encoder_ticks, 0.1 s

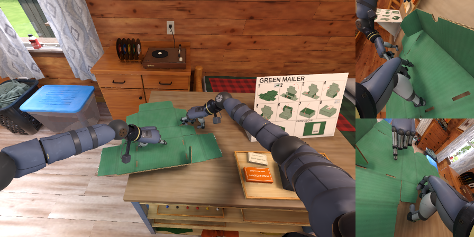R joints 49 31 -48 56 89 -61 -63, 635 -205 15, 4 8 -100, 41 91 9, 30, tips 16 16 107, 16 78 108, 6 43 75, -10 41 66, -21 39 59. L joints 71 24 -100 78 92 -29 -53, 570 0 13, 33 -3 -94, 5 100 -1, 71, tips 12 12 121, 16 -104 124, 7 -43 74, -10 -40 66, -22 -39 59. Torso joints 759. Base. Head -12 46. Camera 123 -16 632, 68 -15 -72, -22 -98 0
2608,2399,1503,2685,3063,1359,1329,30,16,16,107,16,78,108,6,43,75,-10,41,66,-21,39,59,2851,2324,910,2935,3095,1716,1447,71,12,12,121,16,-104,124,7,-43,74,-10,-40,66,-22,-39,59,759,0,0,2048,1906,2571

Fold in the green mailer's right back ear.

2616,2386,1503,2657,3066,1355,1314,30,16,16,107,16,78,108,6,44,75,-10,41,65,-21,40,59,2841,2304,898,2899,3090,1709,1449,56,18,8,122,18,-92,128,7,-43,74,-10,-40,65,-21,-39,60,758,0,0,2048,1905,2571
